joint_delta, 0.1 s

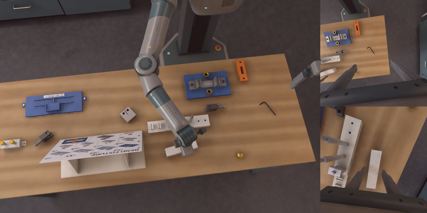R joints 84 26 -84 54 -97 89 -72, 786 -271 60, 0 0 -100, 99 17 0, 62. L joints 118 36 -95 81 -69 105 -133, 644 249 376, 0 0 -100, 0 100 0, 128. Torso joints 678. Base. Camera 1017 -410 1413, -32 4 -95, 12 99 0

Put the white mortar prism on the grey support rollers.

R480499496497493478499500 B500500500
